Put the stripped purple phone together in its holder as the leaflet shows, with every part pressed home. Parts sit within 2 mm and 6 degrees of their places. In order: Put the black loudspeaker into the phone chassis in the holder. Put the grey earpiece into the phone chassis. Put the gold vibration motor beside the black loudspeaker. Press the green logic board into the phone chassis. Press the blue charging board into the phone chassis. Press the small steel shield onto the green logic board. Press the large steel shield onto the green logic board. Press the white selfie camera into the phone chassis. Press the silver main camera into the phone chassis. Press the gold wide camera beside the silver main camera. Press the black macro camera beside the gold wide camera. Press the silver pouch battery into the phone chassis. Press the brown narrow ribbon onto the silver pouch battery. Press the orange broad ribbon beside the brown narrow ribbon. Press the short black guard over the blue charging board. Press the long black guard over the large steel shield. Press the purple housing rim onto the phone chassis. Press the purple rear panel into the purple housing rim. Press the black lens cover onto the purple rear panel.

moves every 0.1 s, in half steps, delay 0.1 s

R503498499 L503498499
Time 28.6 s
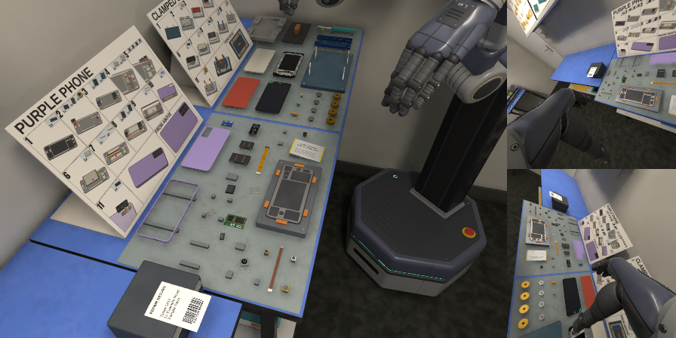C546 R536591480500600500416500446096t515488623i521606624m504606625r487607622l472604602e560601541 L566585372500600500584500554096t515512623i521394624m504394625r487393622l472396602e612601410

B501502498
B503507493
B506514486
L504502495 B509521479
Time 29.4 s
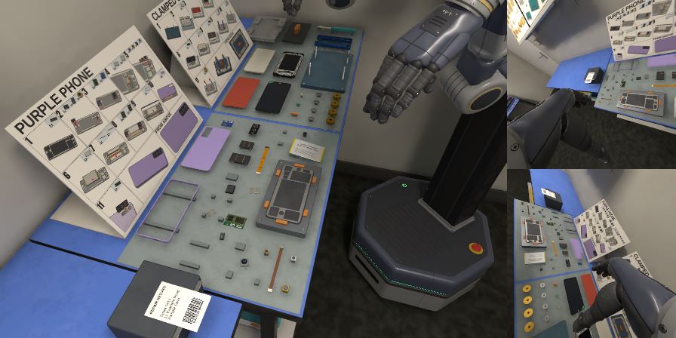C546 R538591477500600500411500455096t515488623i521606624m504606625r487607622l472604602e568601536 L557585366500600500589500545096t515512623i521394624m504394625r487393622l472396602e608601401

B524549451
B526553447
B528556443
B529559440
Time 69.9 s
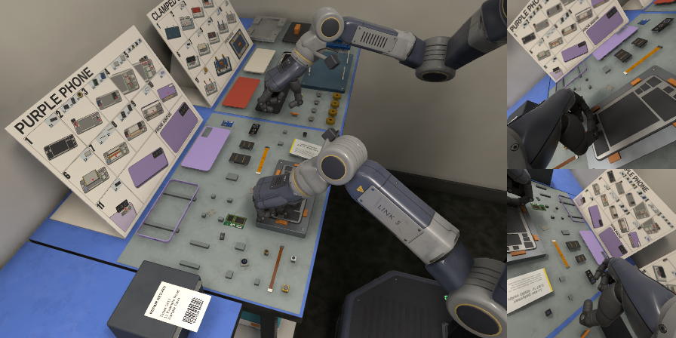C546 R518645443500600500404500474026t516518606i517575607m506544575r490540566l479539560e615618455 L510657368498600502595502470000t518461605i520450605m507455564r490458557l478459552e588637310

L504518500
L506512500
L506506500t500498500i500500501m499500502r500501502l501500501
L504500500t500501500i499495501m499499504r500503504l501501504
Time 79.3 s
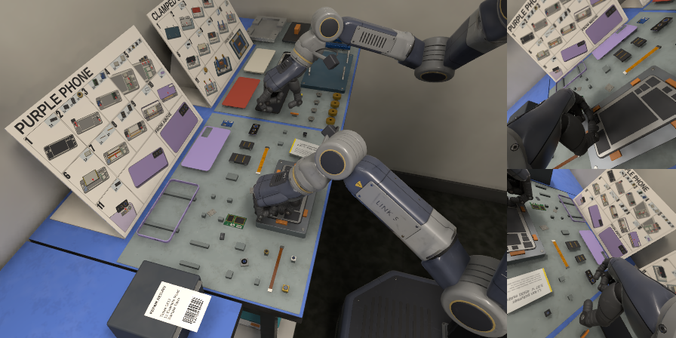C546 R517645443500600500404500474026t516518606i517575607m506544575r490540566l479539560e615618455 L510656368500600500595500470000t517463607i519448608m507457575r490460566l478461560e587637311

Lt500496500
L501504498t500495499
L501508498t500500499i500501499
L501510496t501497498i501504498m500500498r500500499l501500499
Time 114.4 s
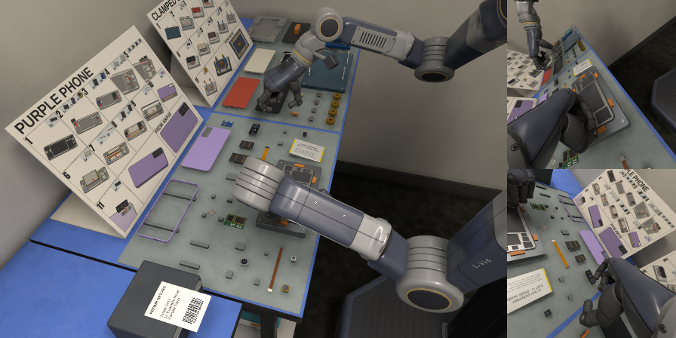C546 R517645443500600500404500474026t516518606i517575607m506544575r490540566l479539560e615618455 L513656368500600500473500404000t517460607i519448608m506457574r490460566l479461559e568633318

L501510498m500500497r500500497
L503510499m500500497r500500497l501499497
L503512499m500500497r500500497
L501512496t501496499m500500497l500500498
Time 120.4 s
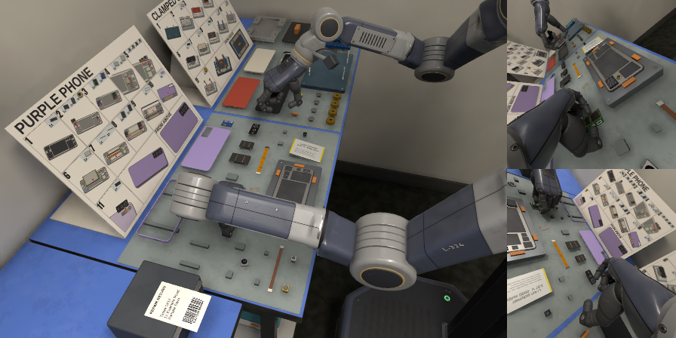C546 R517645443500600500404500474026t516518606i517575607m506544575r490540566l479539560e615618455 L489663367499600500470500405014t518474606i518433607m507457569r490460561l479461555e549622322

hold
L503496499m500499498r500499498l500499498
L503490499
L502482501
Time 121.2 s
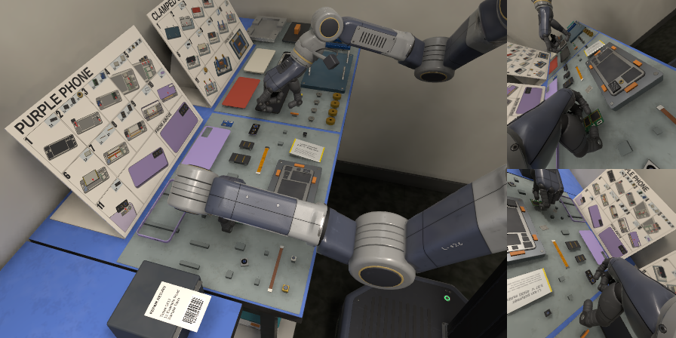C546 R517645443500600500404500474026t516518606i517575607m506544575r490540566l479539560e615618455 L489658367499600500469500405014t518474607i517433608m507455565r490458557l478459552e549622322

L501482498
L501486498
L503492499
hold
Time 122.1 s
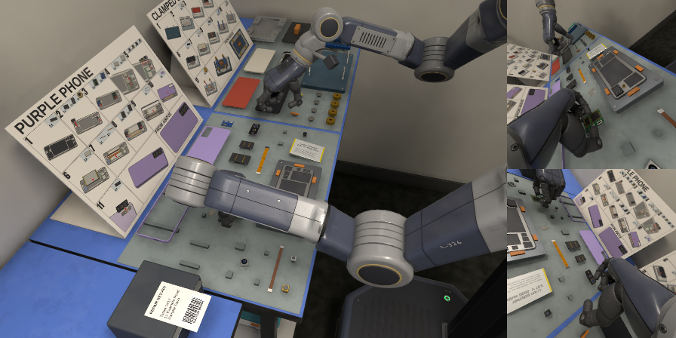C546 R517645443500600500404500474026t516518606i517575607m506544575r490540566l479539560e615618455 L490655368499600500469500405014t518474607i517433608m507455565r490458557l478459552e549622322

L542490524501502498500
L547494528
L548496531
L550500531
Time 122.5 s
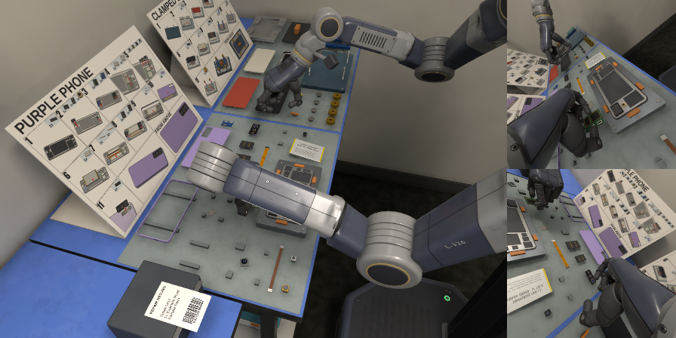C546 R517645443500600500404500474026t516518606i517575607m506544575r490540566l479539560e615618455 L499653374500600500469500405014t518474607i517433608m507455565r490458557l478459552e554625324

L551500534
L553500535
L553500535
L551498534
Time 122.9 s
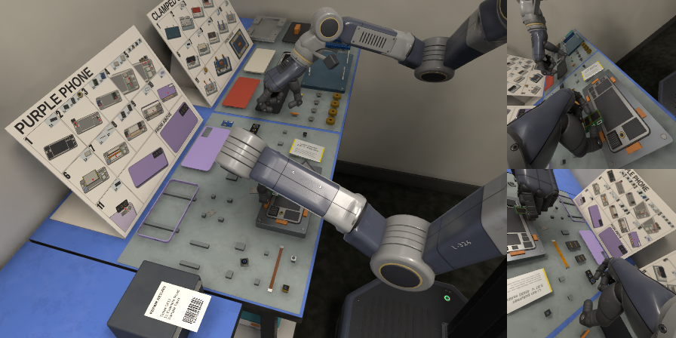C546 R517645443500600500404500474026t516518606i517575607m506544575r490540566l479539560e615618455 L510653382500600500469500405014t518474607i517433608m507455565r490458557l478459552e561628324

L550498533
L545504529
L540510525
L537512522
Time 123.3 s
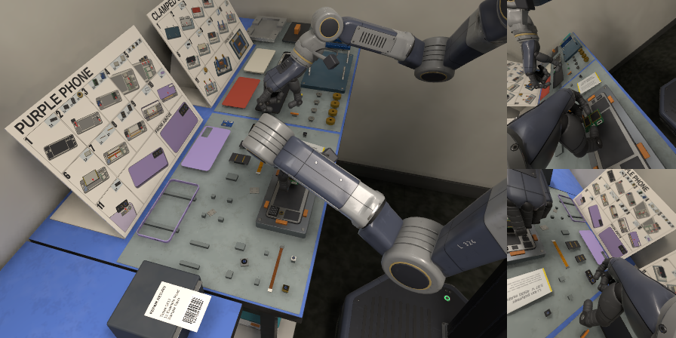C546 R517645443500600500404500474026t516518606i517575607m506544575r490540566l479539560e615618455 L520653390500600500469500405014t518474607i517433608m507455565r490458557l478459552e566630325

L530510517
L515506510
L506502502
hold
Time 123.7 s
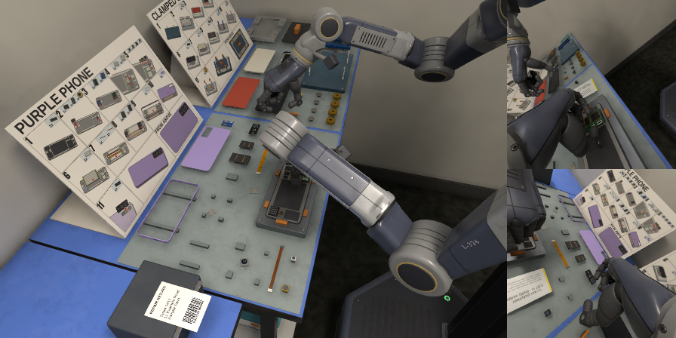C546 R517645443500600500404500474026t516518606i517575607m506544575r490540566l479539560e615618455 L526655394500600500469500405014t518474607i517433608m507455565r490458557l478459552e569631324

hold
hold
L501500496500502500500
L501502498
L501504498
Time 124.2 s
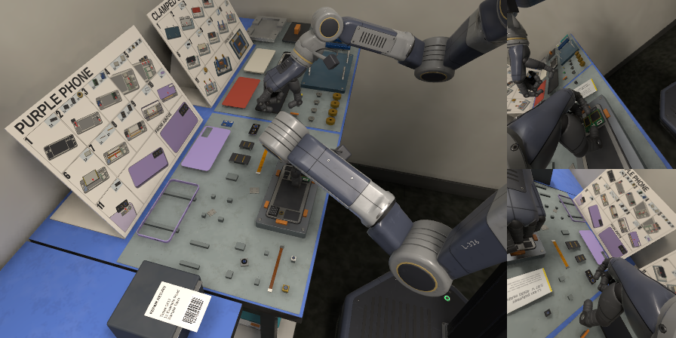C546 R517645443500600500404500474026t516518606i517575607m506544575r490540566l479539560e615618455 L526656394500600500468500405014t518474607i517433608m507455565r490458557l478459552e569631324

L503506499
L503506499
L501504498
hold
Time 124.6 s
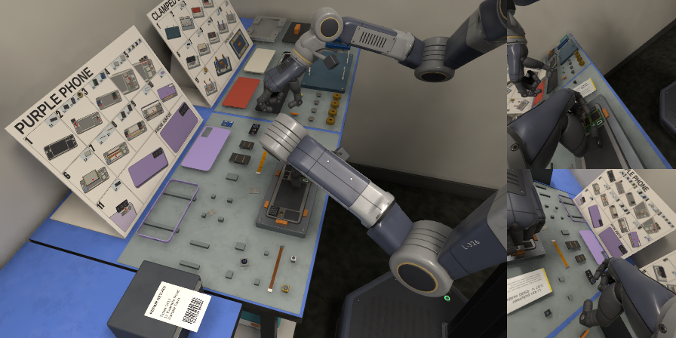C546 R517645443500600500404500474026t516518606i517575607m506544575r490540566l479539560e615618455 L527657394500600500468500405014t518474607i517434607m507455565r490458557l478459552e569631324

hold
hold
L501500498
hold
hold
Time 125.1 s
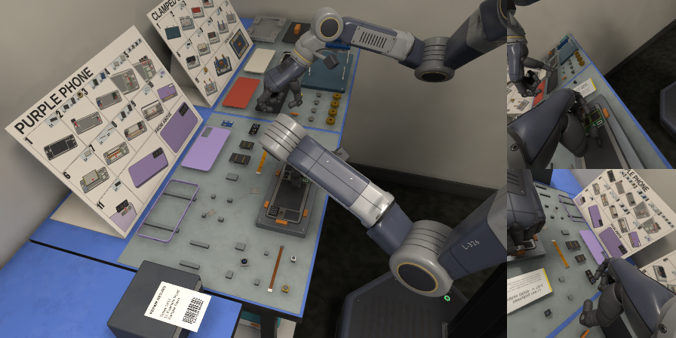C546 R517645443500600500404500474026t516518606i517575607m506544575r490540566l479539560e615618455 L526657394500600500468500405014t518474607i517434607m507455565r490458557l478459552e569631324

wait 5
Lt499497498i501505499r500499500
hold
hold
Lt499498499i500502499
Lt501500500i499500500r500501500
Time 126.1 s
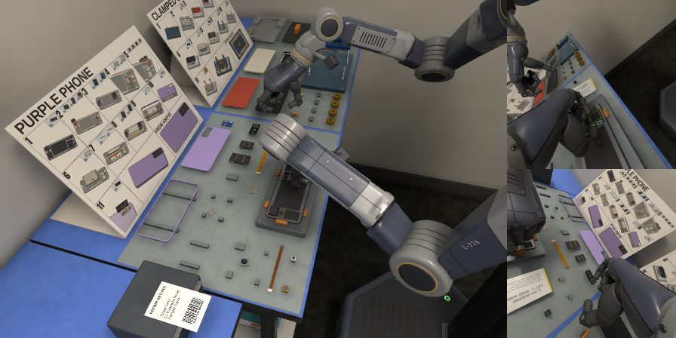C546 R517645443500600500404500474026t516518606i517575607m506544575r490540566l479539560e615618455 L526657394500600500468500405014t517474607i518434608m507455565r490458557l478459552e569631324

Lt500502500i499499500
Lt500503500i500497500
Lt499505500i499495500
hold
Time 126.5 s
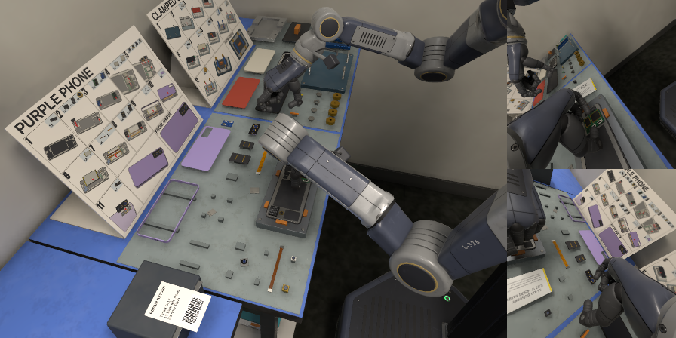C546 R517645443500600500404500474026t516518606i517575607m506544575r490540566l479539560e615618455 L526657394500600500468500405016t517476607i517433607m507455565r490459557l478459552e569631324

Lt500502500
Li499497501
hold
L501498498i500498501
L501496498
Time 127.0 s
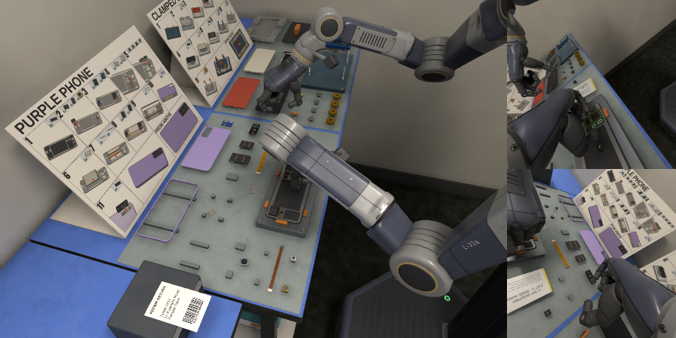C546 R517645443500600500404500474026t516518606i517575607m506544575r490540566l479539560e615618455 L526657394500600500468500405022t517479607i517428607m507455565r490459557l478459552e569631324

L501494498i500499501
L503490499
L503488499i500501500m500501505r500501504l500500503
L501492498t500499500m500501507l500501503
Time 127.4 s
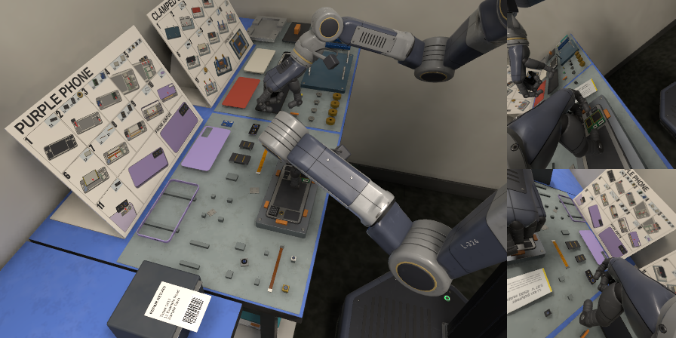C546 R517645443500600500404500474026t516518606i517575607m506544575r490540566l479539560e615618455 L526655394500600500468500405023t517479607i517427608m507455565r490459557l478459552e569631324

Lm500501507
Lm500500505r500500502l501502503
Lr500500502l501501503
Ll501501503
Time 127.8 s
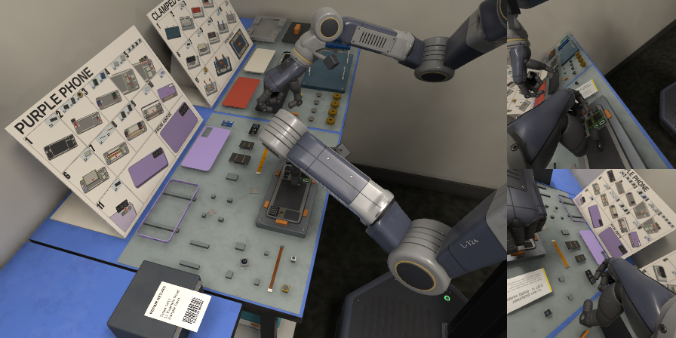C546 R517645443500600500404500474026t516518606i517575607m506544575r490540566l479539560e615618455 L526655394500600500468500405021t517478607i517428608m507456573r491460562l479461556e569631325

L501500498r500500502l500500502
L498502499498502499500r500500502l500500502
L497504501
L497504501r500500502
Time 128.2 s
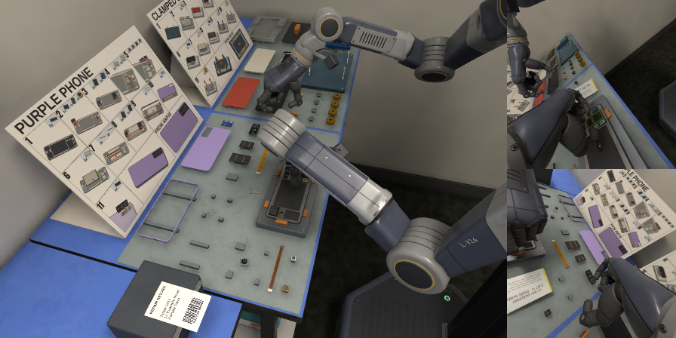C546 R517645443500600500404500474026t516518606i517575607m506544575r490540566l479539560e615618455 L526655394501600499467499406021t517478607i517428608m507456574r491460564l479461559e568631325

L498504499
L499506497
L499506497
L499506497
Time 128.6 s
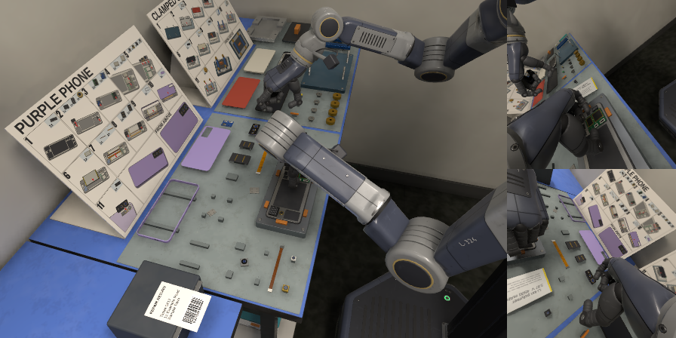C546 R517645443500600500404500474026t516518606i517575607m506544575r490540566l479539560e615618455 L525657395501600499467499406021t517478607i517428608m507456574r491460566l479461559e568631325

L501504498
L501504498
L501502498
Li499499501
L501500498
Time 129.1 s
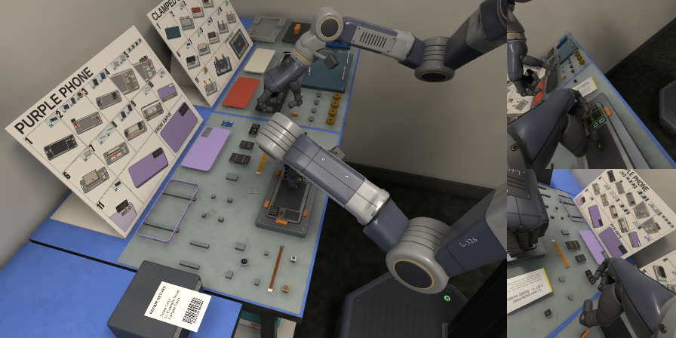C546 R517645443500600500404500474026t516518606i517575607m506544575r490540566l479539560e615618455 L525657395500600500467500406020t517478607i517429607m507456574r491460566l479461559e568631325

hold
hold
Li499498501
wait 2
L501500496t500498499i500501500
Lt500496499i501504500m500500498r499500498l500500498
Li501504499m500500497r500500497l500500497
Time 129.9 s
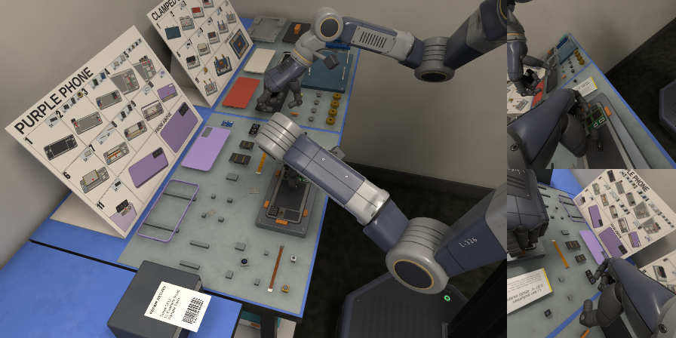C546 R517645443500600500404500474026t516518606i517575607m506544575r490540566l479539560e615618455 L525657395500600499467500406020t517477606i517428607m507456574r491460566l479461559e568631325

Lt500497499m500500497r500500497l501500497
Lt500497499i500502499m500500497r500500497l501499497
Li500502500m500500497r500500497
Lt500498500m500500497r500500497l500500498
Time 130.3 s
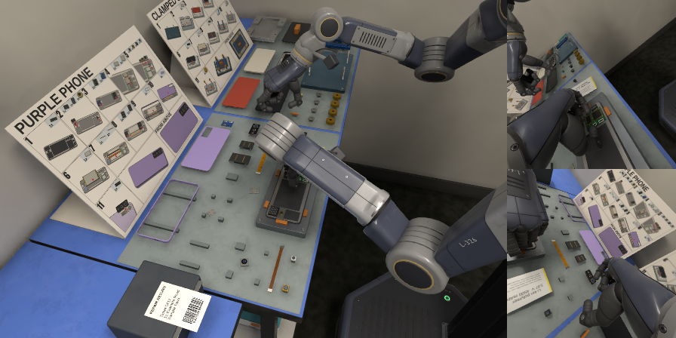C546 R517645443500600500404500474026t516518606i517575607m506544575r490540566l479539560e615618455 L525658395501600499467499406014t517474605i517432606m507456570r490460562l479460555e568631325

L501500498t500497500i500503500m500500497r500500497l500500498
Lm500500497
Lt500496499m500500497r500499498l500499499
Ll500499499
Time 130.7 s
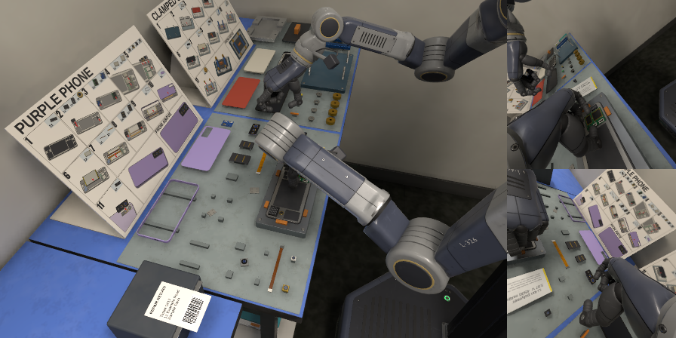C546 R517645443500600500404500474026t516518606i517575607m506544575r490540566l479539560e615618455 L525657395500600499467500406014t517473606i517432607m507456566r490460559l479460553e568631325

Lt500497499
Lm500500501r499499500
Ll500500501
Lt500498500i500502500m500500502r500500501
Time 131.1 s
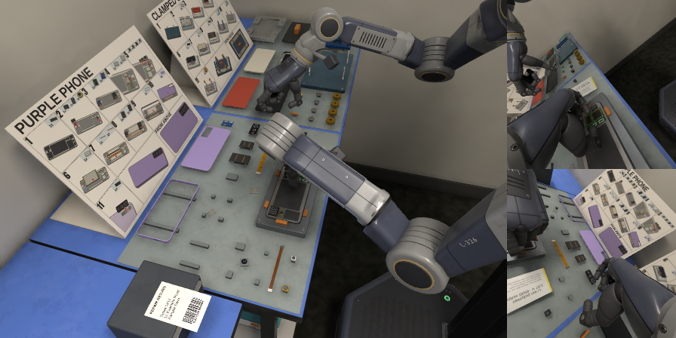C546 R517645443500600500404500474026t516518606i517575607m506544575r490540566l479539560e615618455 L525657395500600499467500406014t517473606i517432607m507456565r490459558l479459552e568631325

Lm500500502r500500502l500500502
Lm500500502
L501500498500498500500t500499499i500501500m500500502r500500502l500501502
L501500498500494500500m500500503r500501502
L501500498500494500500r500501502l501501502
Lm500500502r500500502
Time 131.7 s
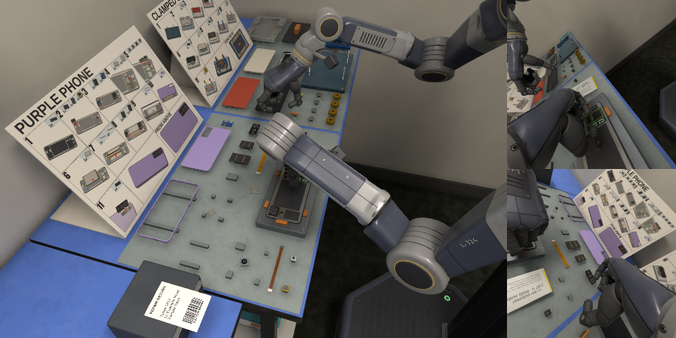C546 R517645443500600500404500474026t516518606i517575607m506544575r490540566l479539560e615618455 L525657395501600499469500405014t517473606i517433607m507456569r490459561l478460555e568631325

Lm500500502l500500502
Li500500501r500500501
Lr500500501l500500501
Lm500500501
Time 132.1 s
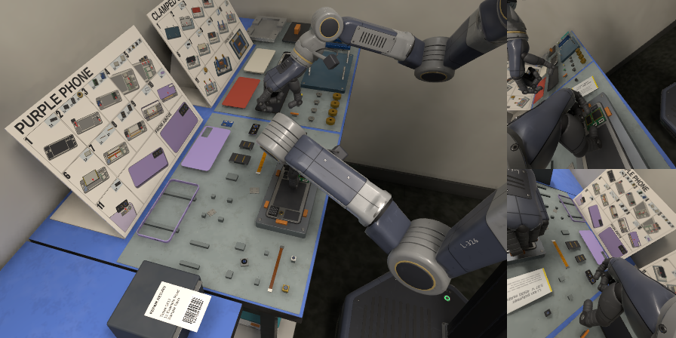C546 R517645443500600500404500474026t516518606i517575607m506544575r490540566l479539560e615618455 L525657395501600499470500405014t517473606i517432607m507456571r490459563l478460557e568631325

Lt500500501
L501500496t500500501
Lt500500499m500500499
Lt500502500i500498500
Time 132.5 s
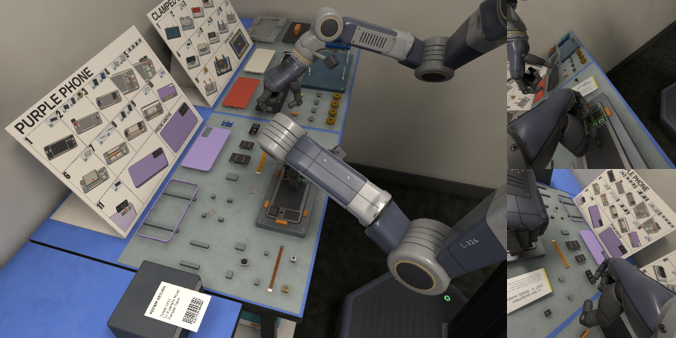C546 R517645443500600500404500474026t516518606i517575607m506544575r490540566l479539560e615618455 L525657395501600499470500405014t517473607i517432608m507456572r490459564l479461558e568631325

Lt500503500i500497500
hold
hold
Li500498500
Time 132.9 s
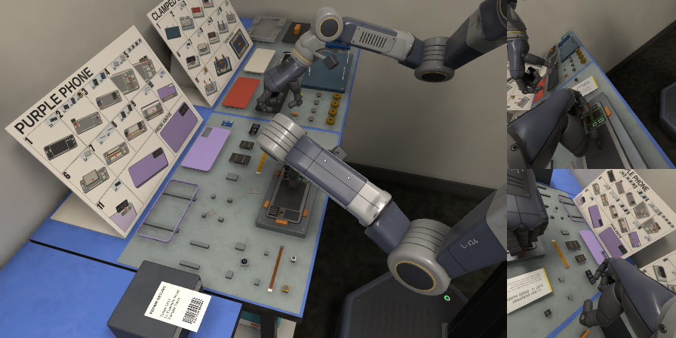C546 R517645443500600500404500474026t516518606i517575607m506544575r490540566l479539560e615618455 L525657394501600499470500405017t517476607i517431607m507456571r490459564l479461558e568631325

Li499498500
hold
L501498498
L501496498i500499501
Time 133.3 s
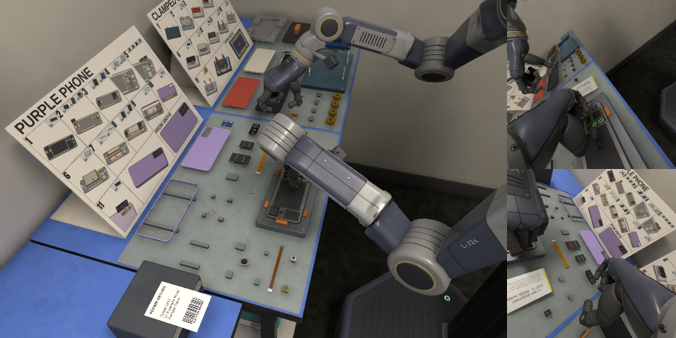C546 R517645443500600500404500474026t516518606i517575607m506544575r490540566l479539560e615618455 L525657394501600499470500405018t517476607i517429607m507456571r490459564l479461558e569631324

L501494498
L501492498m500500501
L501490498t500501500i500501500m500500502r500501501l500500501
L501490498r500500502
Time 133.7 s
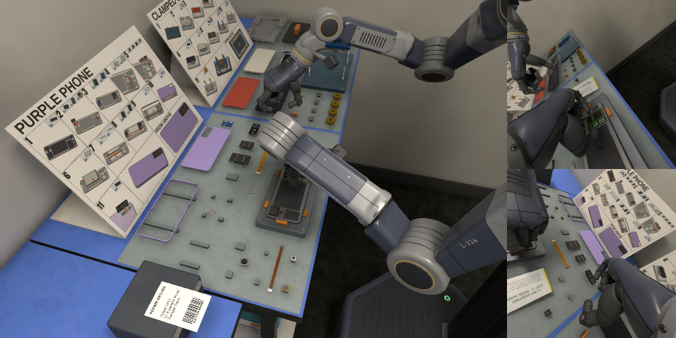C546 R517645443500600500404500474026t516518606i517575607m506544575r490540566l479539560e615618455 L525656394501600499470499405019t517477607i517428608m507456572r490459564l479461558e568631325

Lm500500502r500500502l500500501
Lr500500501l500500501
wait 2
L503500499t500495500i500505500
hold
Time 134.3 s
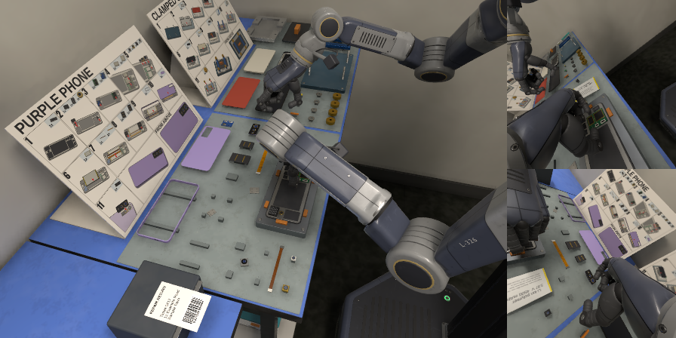C546 R517645443500600500404500474026t516518606i517575607m506544575r490540566l479539560e615618455 L525655394501600499470499405019t517477607i517429608m507456574r490460566l479461559e568631325

hold
Lt500500499i500501499
Lt500498499i500503499m500500497r500500498l500500498
Lt500501500i500501500m499500500r500500501l501500500
Lt500499500i500503500m499500500r500500499
Li500499501m500500502r500500501l500500501
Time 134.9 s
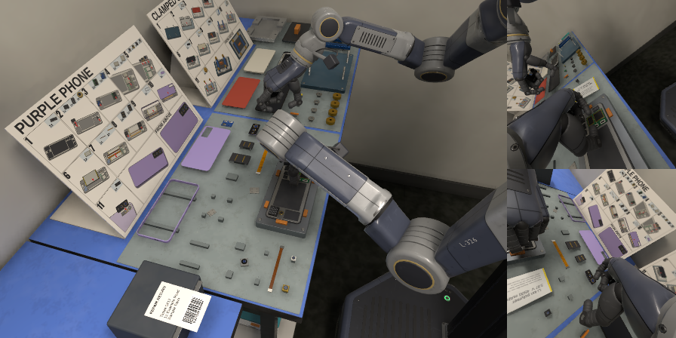C546 R517645443500600500404500474026t516518606i517575607m506544575r490540566l479539560e615618455 L525656395501600499470499405011t517472606i518435607m506456573r490460565l479461559e568631325

L503500497t500496500i500505500
Lt500496500
L503502497t501496500i501505500
Lt500497500i500505500
L503500499i500505500
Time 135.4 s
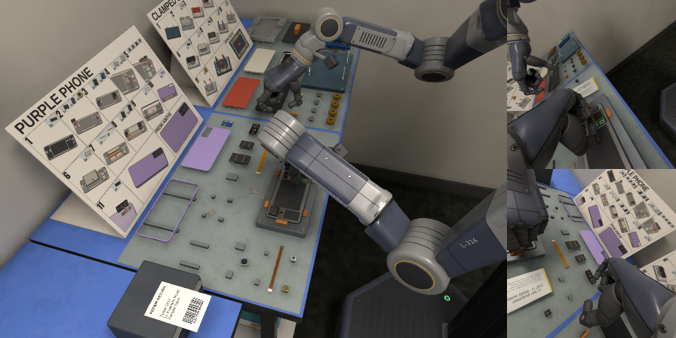C546 R517645443500600500404500474026t516518606i517575607m506544575r490540566l479539560e615618455 L526656394501600499470499405005t517468606i518440608m506456574r490460566l479461559e568631325

Lt500498500i501505500
Lt500497500i501505500
Lt500497500i501505500
Lt500497500
